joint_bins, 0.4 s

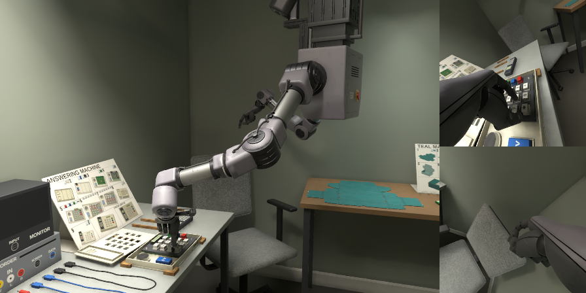R joints 34 28 98 28 -94 4, 592 -425 369, 0 0 -100, 100 0 0, 0, tips 33 78 94, 26 110 121, 5 40 64, -11 37 59, -27 36 54. L joints -5 52 68 105 -63 -86, 360 531 67, 7 -13 -99, -65 75 -14, 13, tips 15 -27 124, 22 -66 126, 5 -43 74, -11 -40 66, -27 -38 59. Torso joints 730. Base. Camera -374 1344 543, 55 -82 -14, -83 -56 -1

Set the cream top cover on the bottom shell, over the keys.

128 128 128 128 128 128 0 128 128 128 128 128 128 128 128 128 128 128 128 128 128 128 100 136 160 116 189 193 34 128 128 128 128 128 128 128 128 128 128 128 128 128 128 128 128 128 128 128
